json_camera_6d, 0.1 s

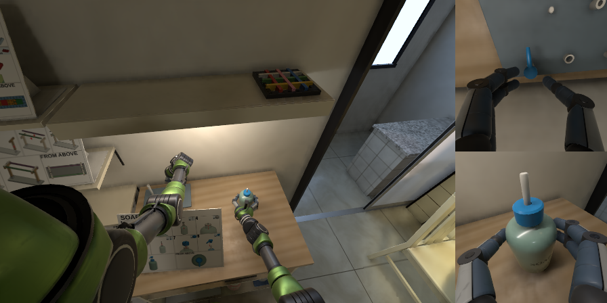R 100 248 997, 19 -44 88, 98 13 -15, 69, tips 0 -44 145, 12 42 146, -12 43 146. L -292 186 1085, -2 62 79, -100 -3 0, 37, tips 0 27 145, 12 -27 147, -12 -26 146. Base. Camera 970, 0 -71 -71
{"right": {"position": [0.100, 0.248, 0.997], "rotation": [0.051, -0.889, -0.455, 0.980, 0.132, -0.147], "gripper": 0.069, "thumb": [0.000, -0.044, 0.145], "index": [0.012, 0.042, 0.146], "middle": [-0.012, 0.043, 0.146]}, "left": {"position": [-0.292, 0.186, 1.085], "rotation": [-0.021, 0.787, -0.617, -1.000, -0.029, -0.002], "gripper": 0.037, "thumb": [0.000, 0.027, 0.145], "index": [0.012, -0.027, 0.147], "middle": [-0.012, -0.026, 0.146]}, "base": [0.000, 0.000, 0.000]}

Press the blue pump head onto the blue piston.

{"right": {"position": [0.100, 0.250, 0.997], "rotation": [0.061, -0.890, -0.452, 0.980, 0.139, -0.142], "gripper": 0.055, "thumb": [0.000, -0.014, 0.139], "index": [0.012, 0.019, 0.143], "middle": [-0.012, 0.020, 0.143]}, "left": {"position": [-0.293, 0.197, 1.098], "rotation": [-0.012, 0.786, -0.619, -1.000, -0.022, -0.008], "gripper": 0.037, "thumb": [0.000, 0.027, 0.145], "index": [0.012, -0.028, 0.147], "middle": [-0.012, -0.026, 0.146]}, "base": [0.000, 0.000, 0.000]}
